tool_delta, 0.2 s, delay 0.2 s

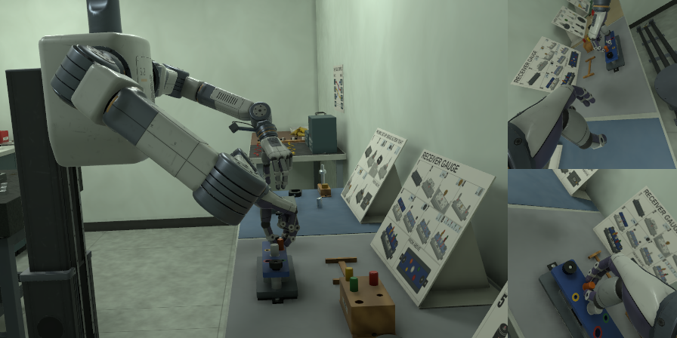R 43 391 1273, 2 100 -1, 90 -2 44, 13, tips 15 32 124, 24 60 125, 7 61 126, -10 43 55, -22 42 50. L 46 312 1613, 0 100 0, -41 0 91, 68, tips 15 -5 124, 23 -88 125, 6 -88 125, -10 -40 65, -22 -39 59. Base. Camera 475, -1 16 99, 100 5 0

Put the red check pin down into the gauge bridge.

R500501498500500500515t500491500i500510500m500509499r500497507l501498505 L500500500500500500499t500500500i500500500m500500500r500500500l500500499 B500500500
